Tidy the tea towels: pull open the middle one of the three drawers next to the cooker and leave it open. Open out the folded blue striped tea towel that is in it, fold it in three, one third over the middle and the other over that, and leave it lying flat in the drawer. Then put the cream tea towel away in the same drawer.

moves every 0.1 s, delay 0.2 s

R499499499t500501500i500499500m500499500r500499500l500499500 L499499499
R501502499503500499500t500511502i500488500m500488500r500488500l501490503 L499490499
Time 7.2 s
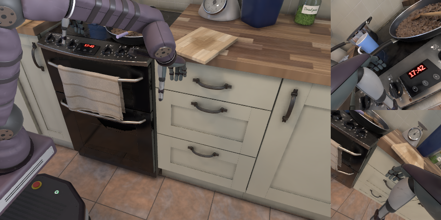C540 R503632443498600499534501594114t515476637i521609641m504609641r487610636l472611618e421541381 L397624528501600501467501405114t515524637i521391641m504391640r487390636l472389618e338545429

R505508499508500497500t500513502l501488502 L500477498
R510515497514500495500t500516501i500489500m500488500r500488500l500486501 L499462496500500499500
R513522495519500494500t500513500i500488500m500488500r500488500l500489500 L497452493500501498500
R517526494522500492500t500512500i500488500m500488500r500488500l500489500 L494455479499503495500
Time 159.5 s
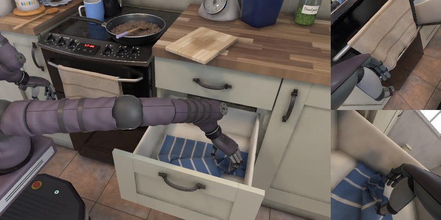C540 R563715428501600501590499457060t515504639i521579641m504580641r488580636l472582621e474616389 L364686488501600500435501424025t515478640i521439641m504438641r487438636l473435620e310548464

R510506496t500510500i500488500m500488500r500488500l500488500
R512509496t500507500i500488500m500488500r500488500l500489500
R511512496t500504500i500495500m500495500r500495500l500495500
R509515496t500504500i500496500m500496500r500496500l500496500
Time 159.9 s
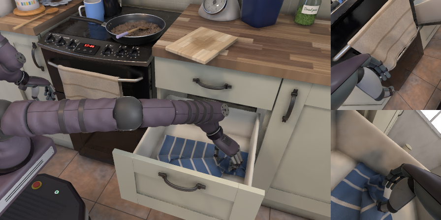C540 R565717428501600501590500457037t515515639i521566641m504567641r488567636l472570621e474620390 L364686488501600500435501424025t515478640i521439641m504438641r487438636l473435620e310548464

R506516497t500498500m500499500r500498500
R504515498t500506499i500494498m500496499
R502513500t500505500i500499500m500499500
R501511500
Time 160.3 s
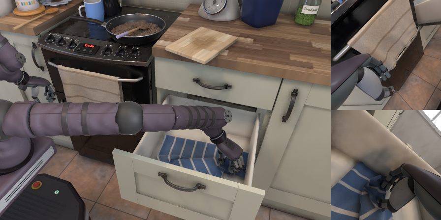C540 R568722427501600501590500457029t515517640i521561641m504561641r488562636l472564621e474626392 L364686488501600500435501424025t515478640i521439641m504438641r487438636l473435620e310548464

R500507500t500506499i500497499m500498499r500493500l500493500
Rt501513497i500491497m500494498r500492500l500492500
hold
Rt500504499i500497500m500497500r500496500l500496500
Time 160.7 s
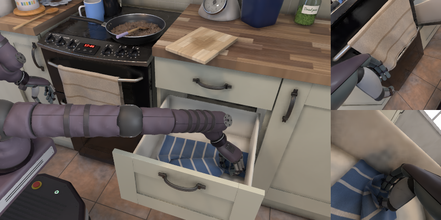C540 R569725427501600501590499457017t515526639i521557639m504558640r487557636l472560621e474629393 L364686488501600500435501424025t515478640i521439641m504438641r487438636l473435620e310548464

Rt499498501r500497500l500497500
Rt499496501i500501501m500499501r500497500l500497500
Rt499496501i500501501r500498500l500498500
Rt500505499i500497499m500497500r500498500l500498500
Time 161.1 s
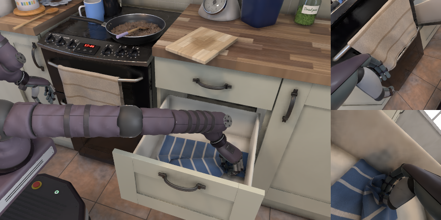C540 R569725427501600501590499457006t516532637i521551639m504554639r487551636l472554621e474629393 L364686488501600500435501424025t515478640i521439641m504438641r487438636l473435620e310548464

Rt502517495i499491496m500494498
Rt503527490i499486494m501492497
Rt502524491i499486495m501492498r500498500l500498500
R500499499
